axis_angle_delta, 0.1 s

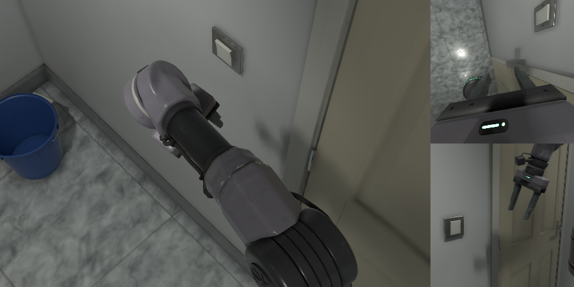R 550 -184 1268, 5 -35 -94, 8 -93 35, 63. Camera 128 187 2237, 36 -34 -87, -70 -72 -1

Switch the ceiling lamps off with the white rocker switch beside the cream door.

position: 3.8 -2.4 -0.8; rotation: -0.94 -0.25 0.24 10.4; gripper: 2.3
